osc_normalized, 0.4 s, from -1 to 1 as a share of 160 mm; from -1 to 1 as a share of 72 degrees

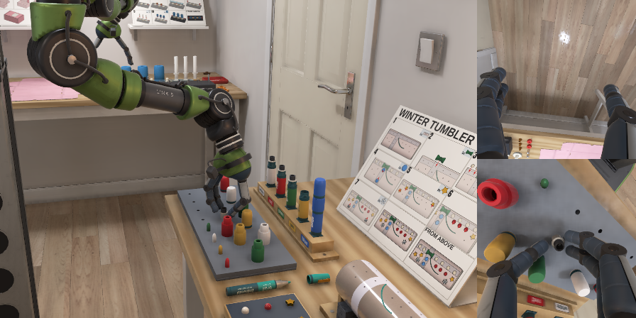R 382 -181 26, -10 12 -99, -61 78 16, 22, tips 0 -19 145, 12 19 146, -12 19 146. L 253 741 238, 0 0 -100, -100 0 0, 126, tips 0 75 145, 12 -74 147, -12 -74 147. Base. Camera 22 -1178 519, 34 88 -33, 93 -36 2

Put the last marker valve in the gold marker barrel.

[-0.002, 0.004, 0.006, 0.000, 0.000, 0.000, 0.85, 0.000, 0.028, -0.003, 0.000, -0.023, -0.003, 0.000, -0.026, -0.003, 0.000, 0.000, 0.000, 0.000, 0.000, 0.000, -1.00, 0.000, 0.000, 0.000, 0.000, 0.000, 0.000, 0.000, 0.000, 0.000, 0.000, 0.000, 0.000]
